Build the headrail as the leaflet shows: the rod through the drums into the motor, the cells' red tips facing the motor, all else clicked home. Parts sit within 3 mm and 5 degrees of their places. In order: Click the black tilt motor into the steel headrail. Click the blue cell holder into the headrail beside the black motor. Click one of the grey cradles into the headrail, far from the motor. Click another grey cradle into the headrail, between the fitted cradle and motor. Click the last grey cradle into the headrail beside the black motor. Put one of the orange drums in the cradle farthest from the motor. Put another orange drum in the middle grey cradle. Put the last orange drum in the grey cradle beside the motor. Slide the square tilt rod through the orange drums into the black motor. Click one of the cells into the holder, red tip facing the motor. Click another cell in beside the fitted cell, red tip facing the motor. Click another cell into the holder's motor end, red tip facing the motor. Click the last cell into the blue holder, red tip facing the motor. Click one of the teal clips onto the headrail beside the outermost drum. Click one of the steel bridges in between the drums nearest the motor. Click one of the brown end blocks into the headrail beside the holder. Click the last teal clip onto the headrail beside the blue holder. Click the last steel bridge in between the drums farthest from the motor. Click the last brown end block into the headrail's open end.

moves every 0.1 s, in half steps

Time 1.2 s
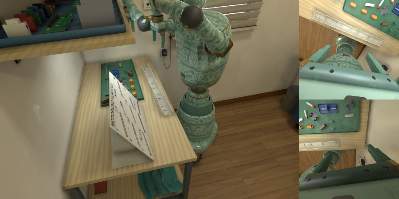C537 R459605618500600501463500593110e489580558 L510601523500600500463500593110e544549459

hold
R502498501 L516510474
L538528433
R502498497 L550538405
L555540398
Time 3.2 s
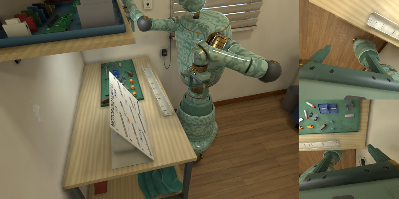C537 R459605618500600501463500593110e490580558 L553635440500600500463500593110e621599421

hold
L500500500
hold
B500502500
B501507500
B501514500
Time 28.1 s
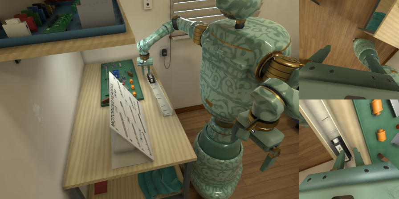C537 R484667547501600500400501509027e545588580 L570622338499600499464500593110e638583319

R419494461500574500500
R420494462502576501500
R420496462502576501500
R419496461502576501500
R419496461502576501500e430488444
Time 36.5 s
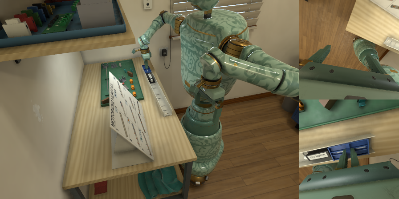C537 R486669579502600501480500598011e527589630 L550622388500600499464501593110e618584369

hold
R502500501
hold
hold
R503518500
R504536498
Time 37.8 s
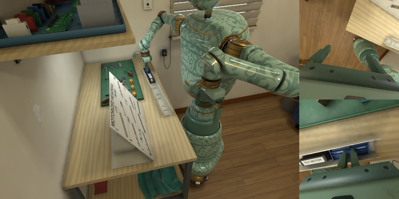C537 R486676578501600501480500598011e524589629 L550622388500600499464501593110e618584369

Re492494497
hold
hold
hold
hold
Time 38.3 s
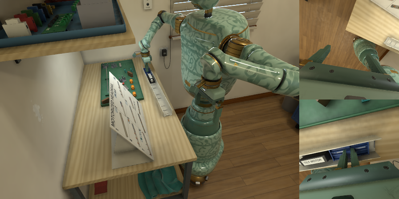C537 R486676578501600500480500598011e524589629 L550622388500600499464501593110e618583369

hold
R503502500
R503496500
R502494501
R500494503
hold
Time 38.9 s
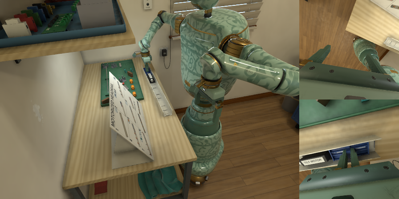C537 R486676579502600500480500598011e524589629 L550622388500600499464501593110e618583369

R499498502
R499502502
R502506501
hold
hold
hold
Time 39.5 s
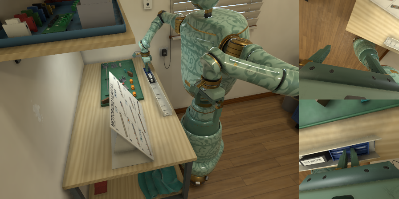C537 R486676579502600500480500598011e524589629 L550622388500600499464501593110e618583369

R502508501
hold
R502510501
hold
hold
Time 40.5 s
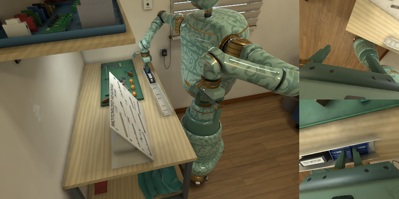C537 R486677579502600501480500598022e524589629 L550622388500600499464501593110e618583369

hold
hold
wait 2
R502466501
R494438498500504500508
R465448480500520500500
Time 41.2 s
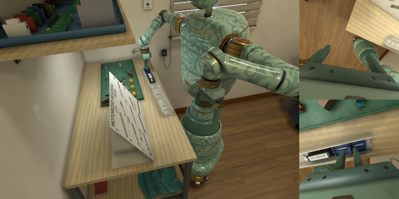C537 R485668578501600500483500599030e526588630 L550622388500600499464501593110e618583369

R430476460500536500514
R409490448502544501500
R406494445502546501508
R407494444500548500500
R407496444499548502508e416490433
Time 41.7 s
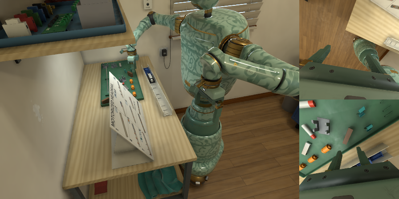C537 R460666564502600500526499597054e503587618 L550622388500600499464501593110e618583369

R406498445500548503500e422488428
R407496446500548503500e432492428
R425496456499540502500e447496438
R445496469499528502500
R471498485500514503500
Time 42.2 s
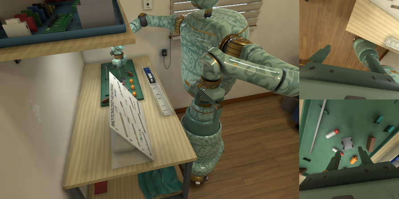C537 R440665553501600500558499582054e487585601 L550622388500600499464501593110e618583369

R492500497500504503500
hold
hold
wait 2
R499498502
hold
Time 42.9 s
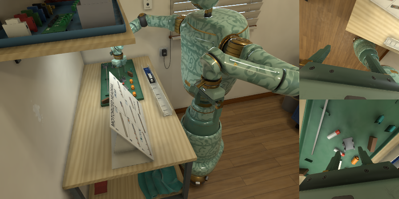C537 R439665553500600500558500581054e486585600 L550622388500600499464501593110e618583369

R499500502
hold
hold
hold
R500524500
R499550502500502500500
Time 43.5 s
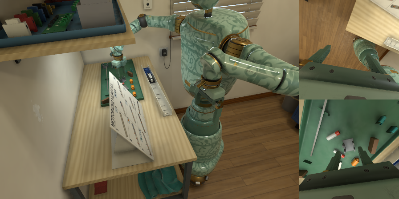C537 R439669553500600501558500581054e486586599 L550622388500600499464501593110e618583369

R500554500
R500544500
R501528498
hold
R500502500
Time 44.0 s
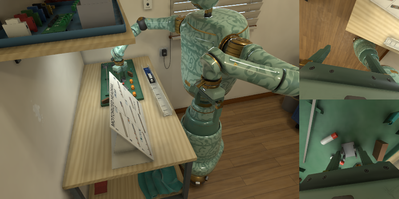C537 R439677553500600501559500581054e485590597 L550622388500600499464501593110e618583369

hold
hold
R503498500500500500460
R503498500500500500460
R500498500500500500460
R500500500500500500490
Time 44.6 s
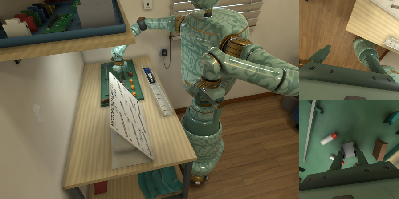C537 R439677553500600501559500581039e485590597 L550622388500600499464501593110e618583369

R500500500500500500490
R502500501500500500490
hold
hold
R500498500
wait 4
R503460500
R508426493500498500500
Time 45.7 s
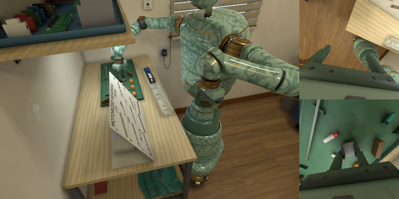C537 R439672553499600500559500581039e485589598 L550622388500600499464501593110e618583369

R532434467501490498500
R560460435501482496500
R573482418502476494500
R579496410501474493500e475490457
R584500408499474492500e471490446
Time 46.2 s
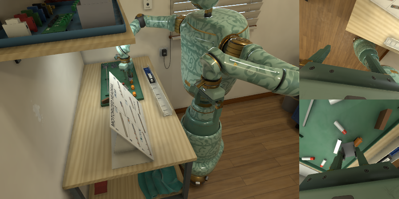C537 R456665532503600502542497591039e482584594 L550622388500600499464501593110e618583369

R584500408499474492500
R584500408501474493500
R582500410498474493500
R582500410498474493500
R582500410498474493500
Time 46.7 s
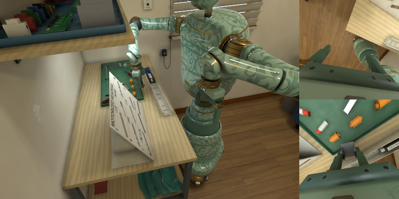C537 R478665506509600503518495598039e475584574 L550622388500600499464501593110e618583369

R582500410498476493500
R582500410498476493500
R581500408496474492500
R581500408496474492500
R581498408495476493500
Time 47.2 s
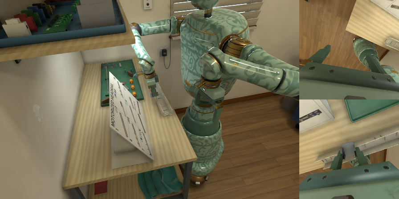C537 R500665480515599504494497600039e473586546 L550622388500600499464501593110e618583369

R578498411495476493500
R564500426497480495500
R548500443497486495500
R526500470497492498500
hold
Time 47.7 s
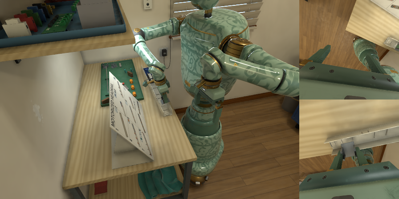C537 R513665465518598504480499598039e479589526 L550622388500600499464501593110e618583369

hold
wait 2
R500498500
hold
R498498499
hold
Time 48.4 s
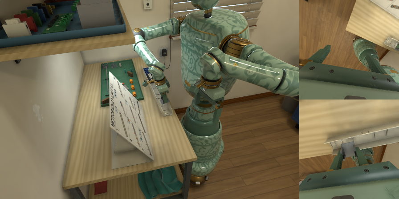C537 R512665465518598504480500598039e479589526 L550622388500600499464501593110e618583369

hold
hold
R497504498
R495510493500500497500
R497514495
R500514497
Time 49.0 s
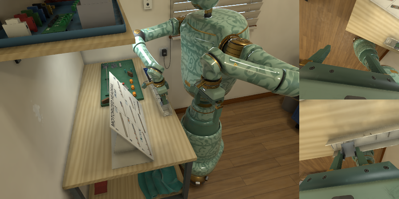C537 R511668464519598504480500598039e479591526 L550622388500600499464501593110e618583369

R497510500
R494506501499500504500
R497510500495500519500
R502514501492500532500
R504508501494500523500
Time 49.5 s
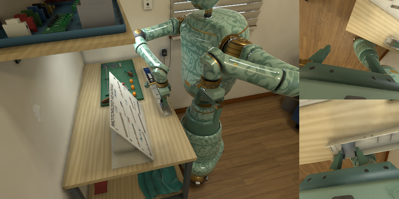C537 R511671464504600501480500598039e480590524 L550622388500600499464501593110e618583369

hold
R500500500499500502500
hold
hold
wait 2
R500500503
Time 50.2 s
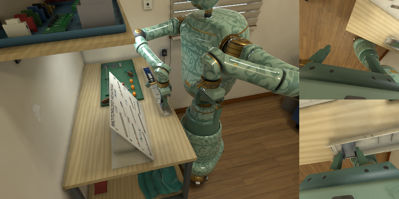C537 R511671464502600500480500598039e480589523 L550622388500600499464501593110e618583369

R500502503
hold
hold
hold
R502518501
R503536500e504534498
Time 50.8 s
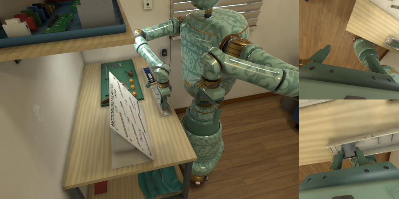C537 R511673464502600500480500598039e480590523 L550622388500600499464501593110e618583369

R503534500
R502524501
R502512501
hold
hold
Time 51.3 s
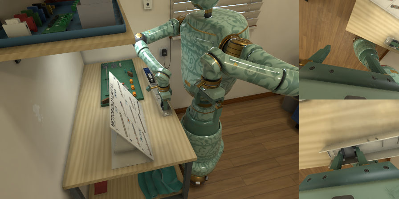C537 R511678464501600500480500598039e481595522 L550622388500600499464501593110e618583369

R501502498500500497514
R500500500500500497509
R500498500
hold
hold
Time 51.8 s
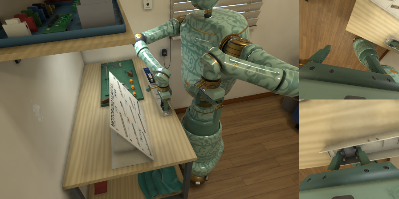C537 R511678464502600500480500598048e481595523 L550622388500600499464501593110e618583369

hold
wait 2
R502458501
R500424503
R500444503
R502480501
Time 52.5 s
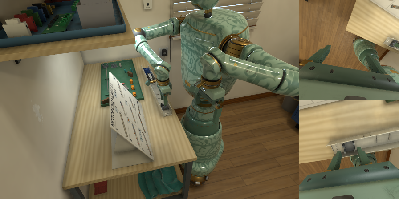C537 R511667464502600500480501598048e480587524 L550622388500600499464501593110e618583369

R500496500
hold
hold
hold
B499498503
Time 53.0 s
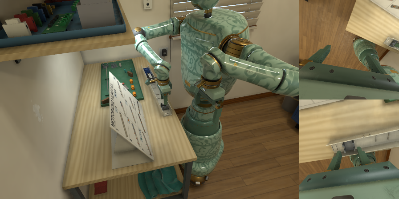C537 R511667464502600500480501598048e480587524 L550622388500600499464501593110e618583369

B495492513
B490485527
B486478540
B482471551
B479465561
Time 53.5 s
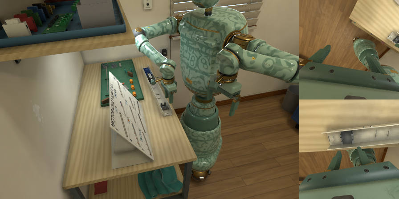C537 R520667467502600500466500594048e480587522 L569622397500600499451501587110e636583385

B477462567
B475459572
B475458574
B476459571
B477462567
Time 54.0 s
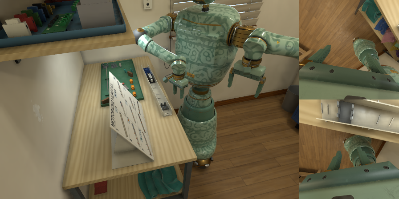C537 R535667476502600501442500582048e482587518 L601622422500600499430501571110e669583427

B479467559
B483472549
B487479537
B491487524
B496494510
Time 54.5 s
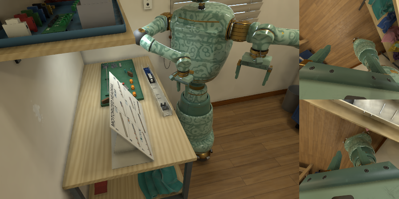C537 R542667483502600501431501572048e484587516 L615622439500600499420501560110e683583458

hold
hold
hold
hold
hold
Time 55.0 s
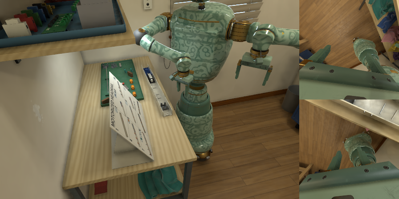C537 R542667483502600501431501572048e484587517 L615622439500600499420501560110e683583459

hold
R458498530
R416496564500502500500
R401496577
R401498577500502500503
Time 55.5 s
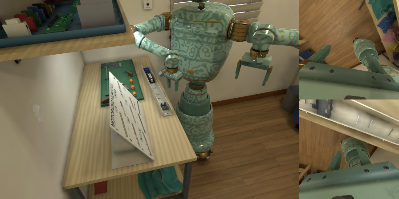C537 R525667496502600501432501573048e470585528 L615622439500600499420501560110e683583459

R403498574502504501500
R403498574
R402496575500502503500
R400496574e448502630
R400498574502502501500e459504638
